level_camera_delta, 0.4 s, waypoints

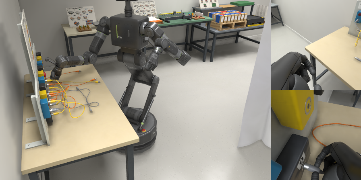R -688 837 1667, -37 83 -41, -35 28 89, 2, tips 17 34 106, 19 58 108, 7 44 65, -9 41 58, -21 40 53. L 42 646 1457, -56 83 1, 3 1 100, 11, tips 17 -28 107, 17 -66 108, 7 -43 74, -10 -41 66, -21 -40 59. Base. Camera 880, -1 48 88, 100 2 0

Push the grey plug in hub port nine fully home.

R496499498500500500498t502513492i502484490m500501498r499501499l500501498 L501500500500500500501t501501500i500500500m500500500r500500501l500500499 B500500500
